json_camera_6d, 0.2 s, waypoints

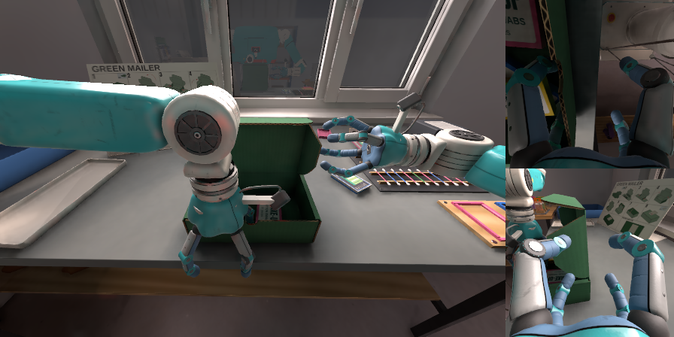R 154 -47 344, -98 -9 18, 16 17 97, 65, tips 0 -39 123, 39 0 123, 0 40 123, -40 0 123. L -50 134 290, -1 85 52, 71 37 -60, 95, tips 0 55 124, 54 0 123, 0 -54 123, -54 0 123. Base. Head 0 35. Camera 1042, 0 -82 -57
{"right": {"position": [0.154, -0.047, 0.344], "rotation": [0.122, -0.980, 0.155, 0.160, 0.173, 0.972], "gripper": 0.065, "thumb": [0.000, -0.039, 0.123], "index": [0.039, 0.000, 0.123], "middle": [0.000, 0.040, 0.123], "ring": [-0.040, 0.000, 0.123]}, "left": {"position": [-0.050, 0.134, 0.290], "rotation": [0.709, -0.362, 0.606, 0.706, 0.372, -0.603], "gripper": 0.095, "thumb": [0.000, 0.055, 0.124], "index": [0.054, 0.000, 0.123], "middle": [0.000, -0.054, 0.123], "ring": [-0.054, 0.000, 0.123]}, "base": [0.000, 0.000, 0.000], "head": [-0.001, 0.611]}

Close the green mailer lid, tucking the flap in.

{"right": {"position": [0.153, -0.047, 0.343], "rotation": [0.115, -0.981, 0.155, 0.161, 0.172, 0.972], "gripper": 0.066, "thumb": [0.000, -0.039, 0.123], "index": [0.039, 0.000, 0.123], "middle": [0.000, 0.040, 0.123], "ring": [-0.040, 0.000, 0.124]}, "left": {"position": [-0.051, 0.147, 0.299], "rotation": [0.708, -0.364, 0.605, 0.706, 0.371, -0.603], "gripper": 0.095, "thumb": [0.000, 0.055, 0.124], "index": [0.054, 0.000, 0.123], "middle": [0.000, -0.054, 0.123], "ring": [-0.054, 0.000, 0.123]}, "base": [0.000, 0.000, 0.000], "head": [-0.001, 0.611]}
